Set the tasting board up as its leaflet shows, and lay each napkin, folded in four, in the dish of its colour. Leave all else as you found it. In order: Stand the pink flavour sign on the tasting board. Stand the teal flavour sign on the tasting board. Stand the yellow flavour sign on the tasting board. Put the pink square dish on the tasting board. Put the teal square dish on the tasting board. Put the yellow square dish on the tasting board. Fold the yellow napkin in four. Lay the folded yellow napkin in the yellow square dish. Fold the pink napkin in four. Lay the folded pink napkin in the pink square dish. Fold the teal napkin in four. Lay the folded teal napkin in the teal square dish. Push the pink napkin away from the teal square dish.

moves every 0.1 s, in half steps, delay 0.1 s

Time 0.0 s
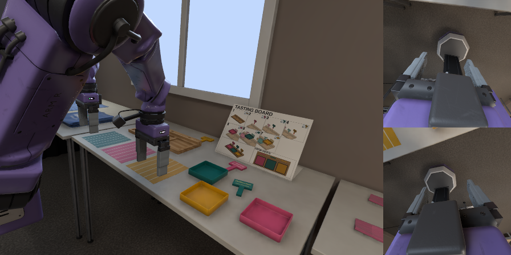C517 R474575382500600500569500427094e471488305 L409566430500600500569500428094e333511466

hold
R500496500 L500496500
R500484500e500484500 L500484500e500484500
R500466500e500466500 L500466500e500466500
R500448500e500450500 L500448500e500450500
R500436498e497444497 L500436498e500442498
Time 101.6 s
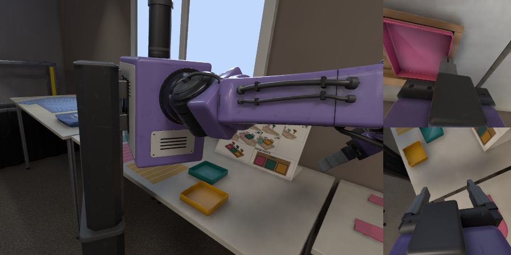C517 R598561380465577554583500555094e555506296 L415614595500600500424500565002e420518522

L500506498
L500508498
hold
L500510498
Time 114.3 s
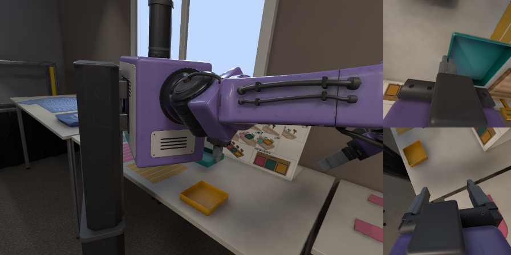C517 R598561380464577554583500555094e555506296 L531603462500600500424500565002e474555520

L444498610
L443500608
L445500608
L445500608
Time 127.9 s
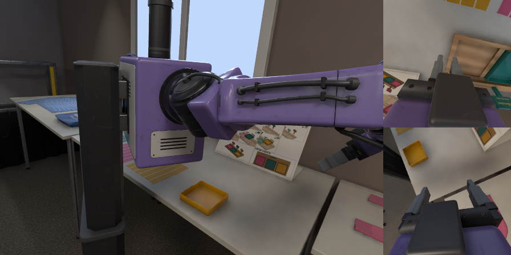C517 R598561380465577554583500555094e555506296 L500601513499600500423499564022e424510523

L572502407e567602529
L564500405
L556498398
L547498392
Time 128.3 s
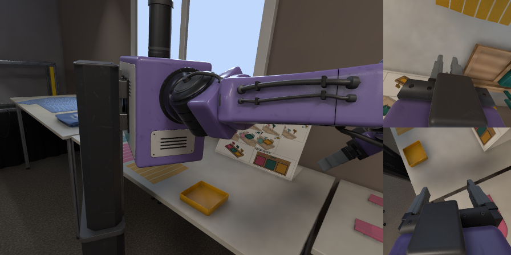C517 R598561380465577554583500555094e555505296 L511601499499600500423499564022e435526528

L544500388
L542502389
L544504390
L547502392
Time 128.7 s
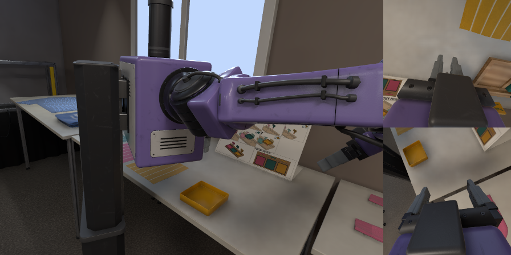C517 R598561380465577553583500555094e555505296 L519601478499600500423499564022e450541528

L549500393e611564466
L547500394
L545500394
L541500393
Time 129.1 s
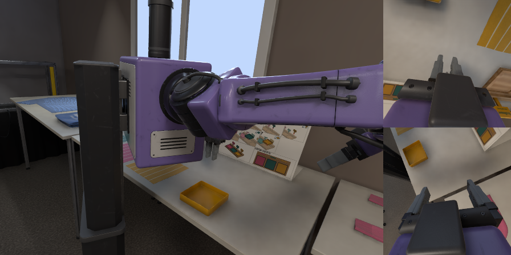C517 R598561380465577553583500555094e555506296 L526601462499600500423499564022e469552522

L536498390500500498504
L525498386
L514500383500500498505
L502502383
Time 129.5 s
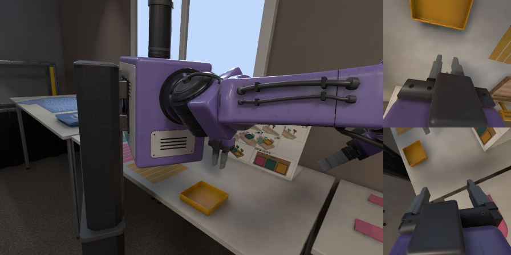C517 R598561380465577553583500555094e555506296 L532601443499600501423499564026e487557512

L496502384500500500503e567526420
L492502385
L492502385498500500503
L492508387
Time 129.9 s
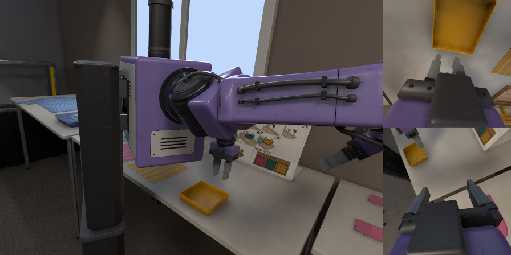C517 R598561380465577553583500555094e555505296 L532602420499600501423499564035e500561498

L494514395
L496528421
L495540450
L496544480
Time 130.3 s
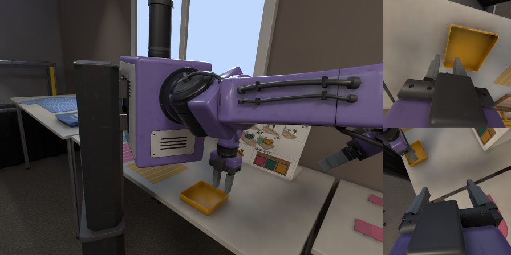C517 R598561380465577554583500555094e555505296 L531605404499600501423499564035e507564483

L497536495498500498504
L498522500
L500510502500500500497
hold
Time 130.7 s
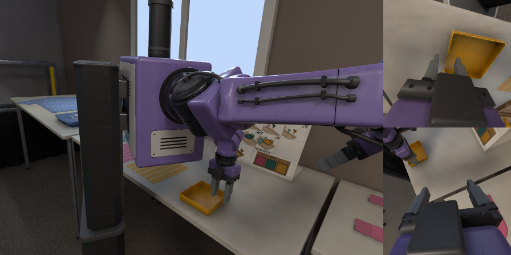C517 R598561380465577553583500555094e555505296 L530610402500600500423500564039e505567481

hold
hold
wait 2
L500502500500500500503
L500506500500500500496
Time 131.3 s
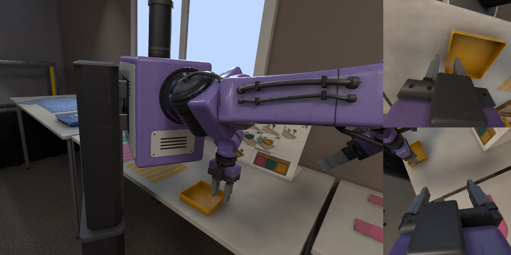C517 R598561380465577554583500555094e555505296 L530610402499600501423499564036e505567481

L500512500
L498516502500500500491
L498520502
L498524502500500498497
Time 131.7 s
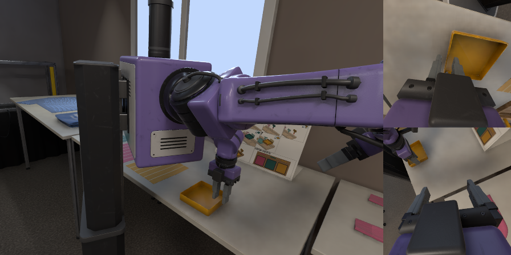C517 R598561380465577554583500555094e555505296 L530612402499600501423499564028e504568481

L498524500
L496522501
L496516501
L498512500
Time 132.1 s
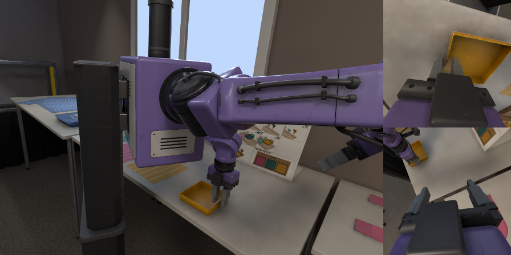C517 R598561380465577554583500555094e555505296 L530616402500600500423500564025e503570481

hold
L500502500500500500503
hold
L500500500500500500495
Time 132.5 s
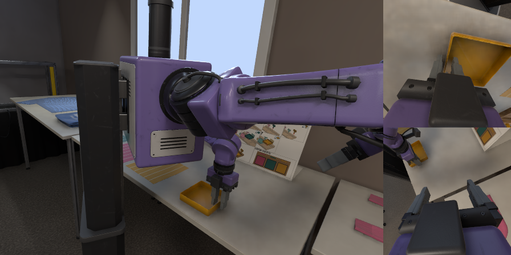C517 R598561380465577554583500555094e555505296 L530618403500600500423500564028e502571481

hold
hold
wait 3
L500500500500500500477
hold
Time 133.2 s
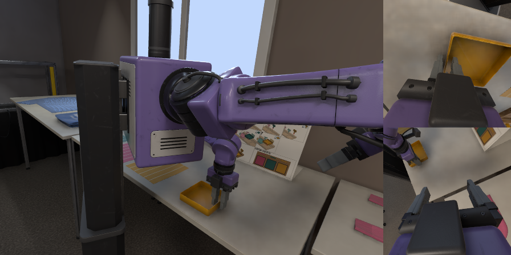C517 R598561380465577554583500555094e555505296 L530618403500600500423500564023e502571481

hold
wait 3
L498492500
L498484500
L498468500
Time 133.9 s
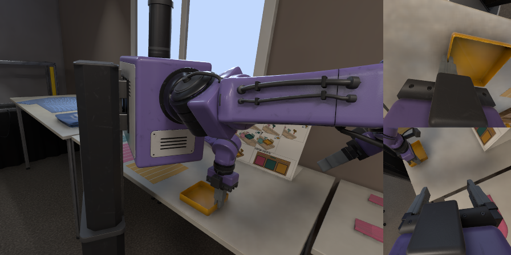C517 R598561380465577554583500555094e555505296 L530618403500600500423500564002e502571481

L498456502
L502440508
L504436520
L506444548
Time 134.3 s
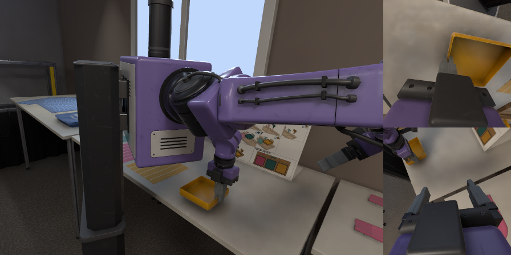C517 R598561380464577554583500555094e555505296 L529612403500600500423500564002e504568482

L506460578500502502500
L508478607e461482584
L509490621
L508498625500502502500
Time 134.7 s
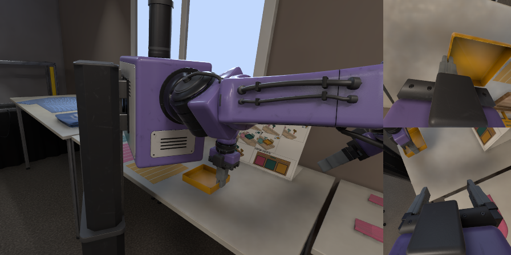C517 R598561380464577554583500555094e555505296 L531603411500600500423500564002e503563492

L504502626
L502502624
L500502623502502500500
L492500618
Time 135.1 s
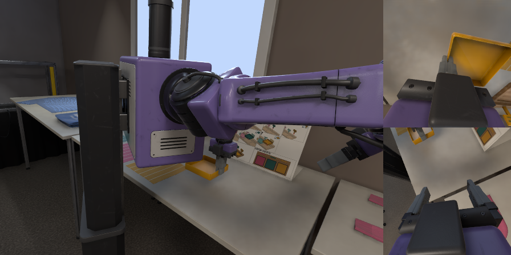C517 R598561380464577554583500555094e555506296 L532603432500600499424500565002e491560507

L483498614
L472496610
L466496609e402466547
L462498610
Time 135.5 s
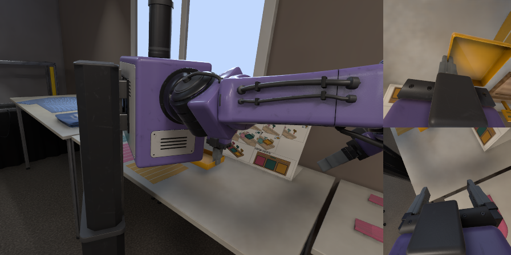C517 R598561380464577554583500555094e555506296 L531603455500600500425500566002e476554519

L460500609
L461498613
L463496614
L463494614
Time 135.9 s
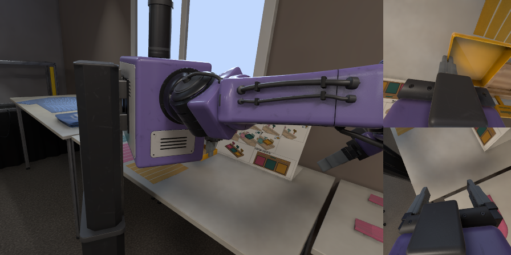C517 R598561380464577554583500555094e555506296 L524603474500600500425500566002e458547526

L460496609
L449500607
L440502605
L434500604
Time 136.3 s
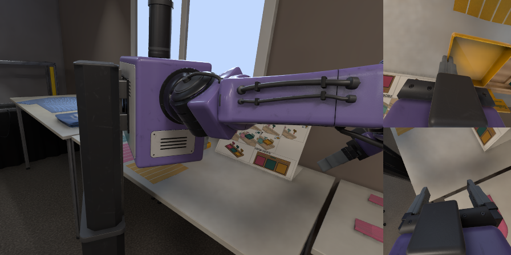C517 R598561380464577554583500555094e555506296 L519602491500600500425500566002e443534529

L432496602
L429496601
L428500595e443420473
L438508585e461438478
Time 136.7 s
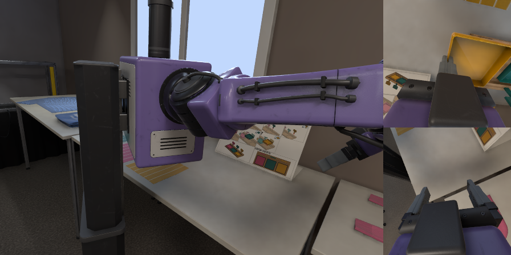C517 R598561380464577554583500555094e555506296 L507602511500600500425500566002e429519526

L449520570e478458484
L469532545502500502500
L482540522
L495534505
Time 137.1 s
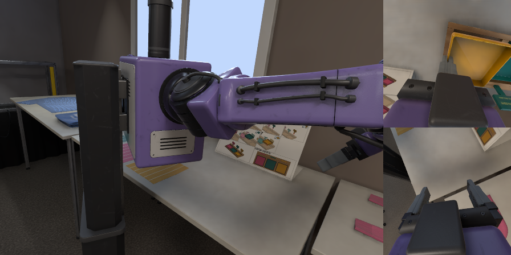C517 R598561380465577554583500555094e555506296 L498604523500600500425500566002e423511523

L500526498
L500514500
hold
hold
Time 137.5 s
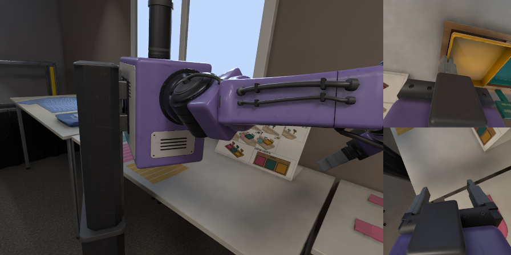C517 R598561380465577554583500555094e555506296 L497610525500600501425499566002e425513524

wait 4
L500500498
L500502498
L500506498
L500508498
L498508498
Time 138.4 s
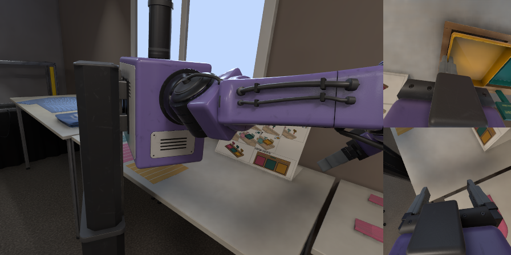C517 R598561380465577554583500555094e555506296 L497611525500600501425499566002e425513524

L498506498498500502500
hold
L498502500
hold
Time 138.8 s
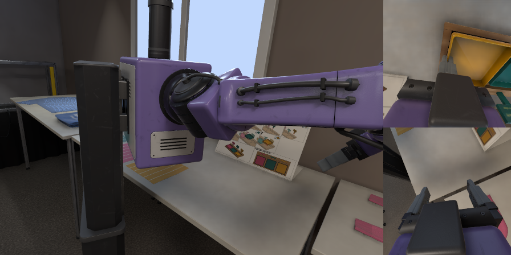C517 R598561380465577554583500555094e555506296 L497612524499600500425499566002e425514525

L500500500
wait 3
L500500500
L500500502502500500500
L500502502
L500504502
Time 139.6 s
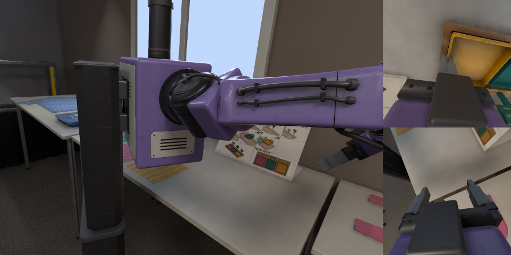C517 R598561380465577554583500555094e555506296 L497613525499600500425499566002e425514525

L500506500
L500506500
L500506500
L500504500
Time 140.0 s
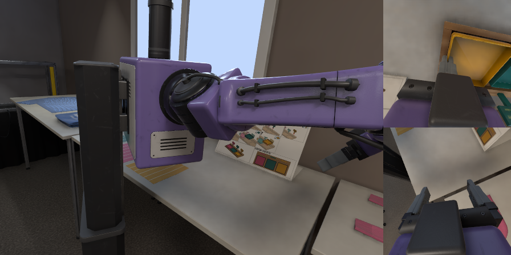C517 R598561380465577554583500555094e555506296 L497614525499600500425499566002e426515525

L500504498
L500504498
hold
L498502500500500500500
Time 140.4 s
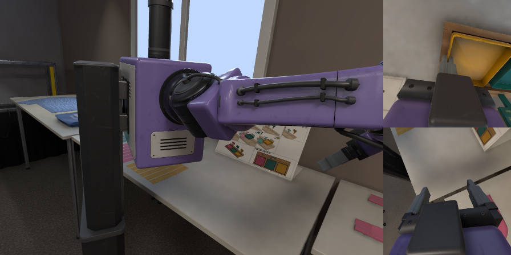C517 R598561380465577554583500555094e555506296 L497615525499600501425499566002e426515525

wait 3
L498504500
L498506500
hold
L498508500
L498510500
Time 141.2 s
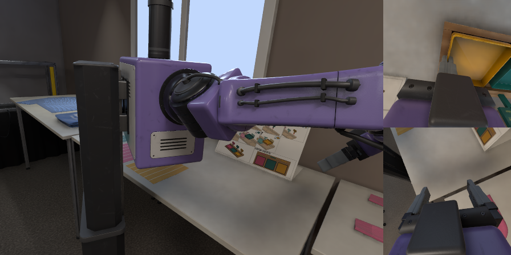C517 R598561380465577554583500555094e555506296 L497615525500600501425499566002e426515525

L498512500
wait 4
L500510500
L500508500
L500506500
hold
L498504500
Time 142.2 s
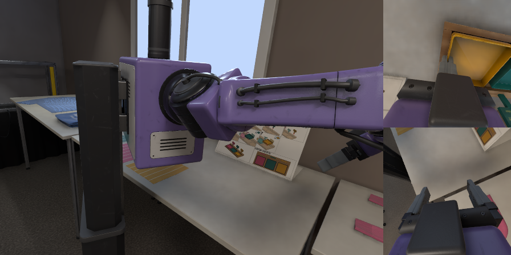C517 R598561380465577554583500555094e555506296 L497615525500600501425499566002e426516525

hold
hold
L498506500500500500520
hold
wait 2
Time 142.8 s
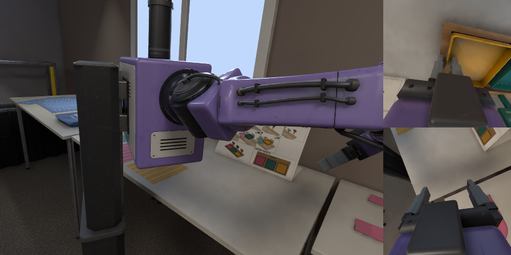C517 R598561380465577554583500555094e555506296 L497615525500600501425499566022e426515525

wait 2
L500490502
L502478502500500500506
L502456502
L502438500500500500505
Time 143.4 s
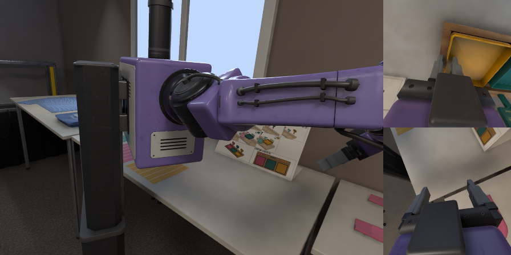C517 R598561380465577554583500555094e555506296 L497614525500600501425499566028e425515525

L500422500
L500416500500500500505e480460484
L500416500e482460483
L502422500
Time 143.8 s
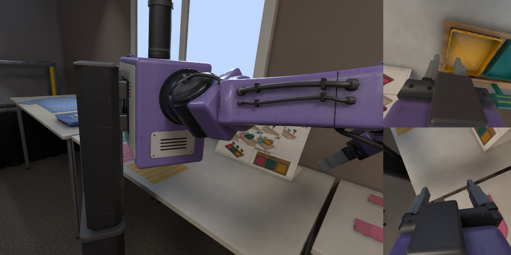C517 R598561380464577554583500555094e555506296 L497604525500600501425499566039e422509522

L502440498
L502458498
L500478498
L500490498498500500505
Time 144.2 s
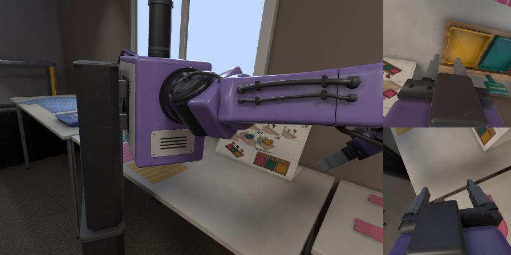C517 R598561380464577554583500555094e555505296 L497591525500600501425499566038e419505520

hold
hold
L500500500500500500497
hold
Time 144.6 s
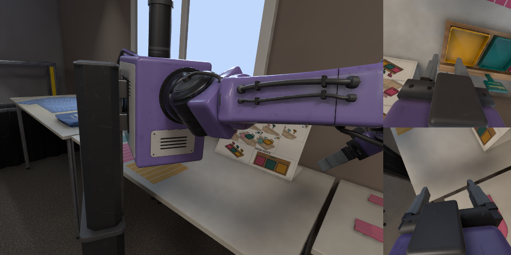C517 R598561380465577554583500555094e555505296 L497589524500600500425500566043e419504520

hold
hold
B500500498
B498500491
B495500480
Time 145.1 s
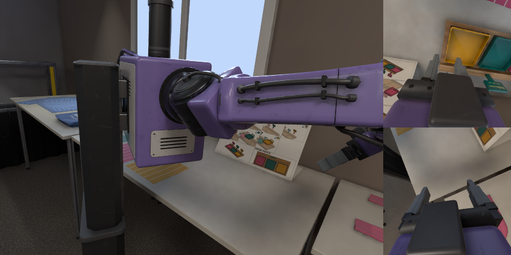C517 R598561380465577554583500555094e555505296 L497589524500600500425500566040e419504520

B493500467
R497500495 L500498498 B491500456
R499500494502502500500 B488501446
B486501438
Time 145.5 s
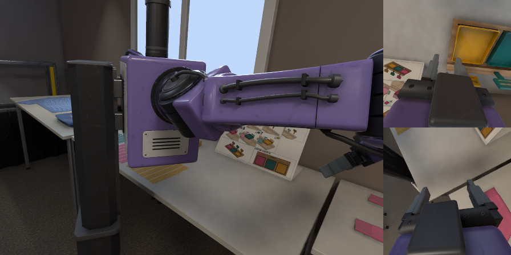C517 R594561369469577556587500549094e545505288 L505589521500600500430500571040e427504522

L500500498 B484501431
R498498498 L500500498 B483501425
B481501419
B481501414
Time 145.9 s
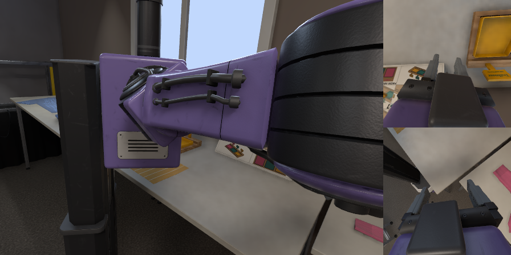C517 R581561343480576562595500531094e518506273 L522589509500600500444500583040e445505525

B481502412
B481502411
B480502413
L500500500 B481502417
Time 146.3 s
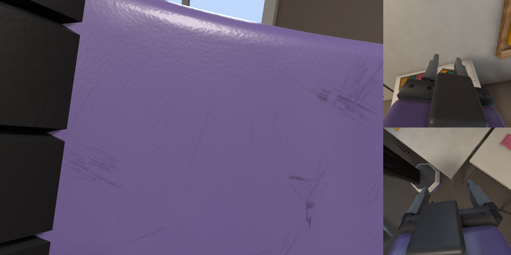C517 R561561317494576564599500510094e479506261 L538589492500600500463500593040e470505523

B482501420
B483501426
B484501432
B486501439
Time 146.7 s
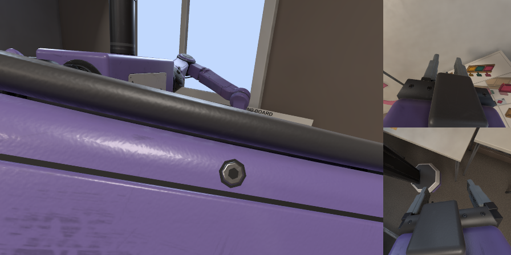C517 R531561293510576564599499485094e442506259 L552589468500600500487500599040e491505517

B489501449
L500500502 B491501460
R502500502 L500500502 B493500471
R505500503 B496500481
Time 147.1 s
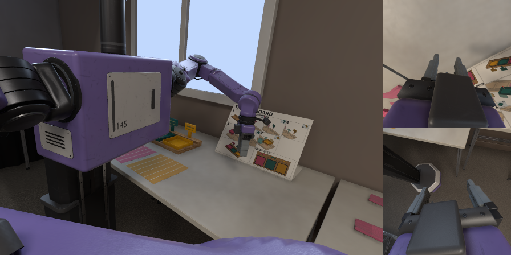C517 R510561282520576562595499470094e418506262 L557589452500600500502500600040e504505510

L498500502 B498500492
B494500498
L500500502 B484500501
B472500501
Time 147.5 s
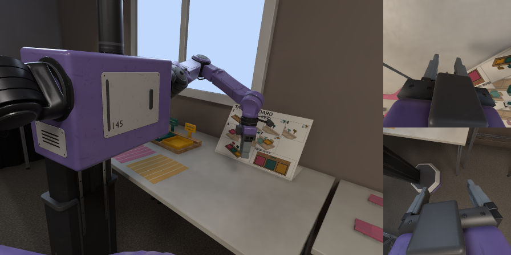C517 R505561281522576561594500467094e412506263 L558589449500600500506500600040e506504508

B461500501
B452500501
L497498503 B444500501
B437500501
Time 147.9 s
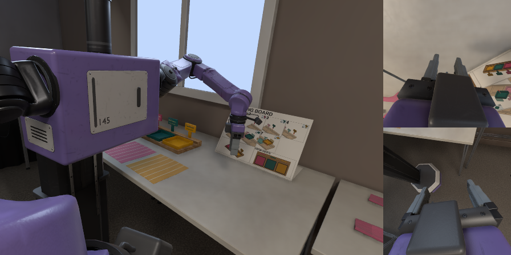C517 R493561287521576561594500467094e400506270 L545589456500600500506500600040e493504515

B431500501
B427500501
B426500501
B426500501
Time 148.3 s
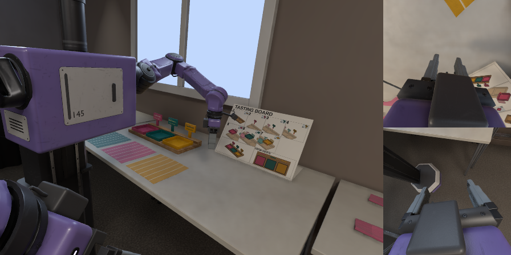C517 R470561300521576561595500467094e377506282 L522589469500600500506500600040e470504528

B429500500
B433500500
B439500500
B446500501
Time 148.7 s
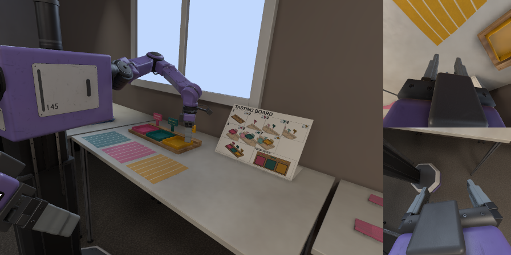C517 R445561314521576561595499467094e352506296 L497589482500600500505500600040e445504541

B455500501
R504502499 B465500500
B476500500
B488500500
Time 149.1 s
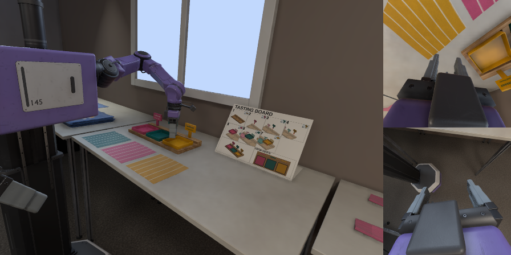C517 R428560323522576561595499468094e335506305 L479589492500600500505500600040e428504550

B496500503
B500500509
B501500520
L498500502 B501500531
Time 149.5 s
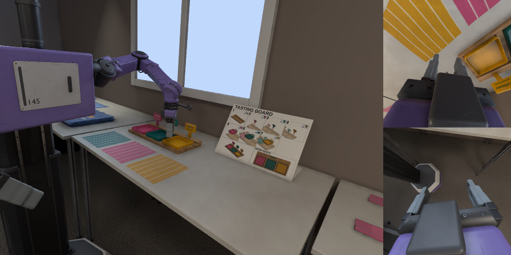C517 R427561325521576561595500468094e334506306 L477589494500600500504500600040e424504552

R499498504 B500500541
R501498504500498500500 B500500550
L498500502 B500500558
B500500566
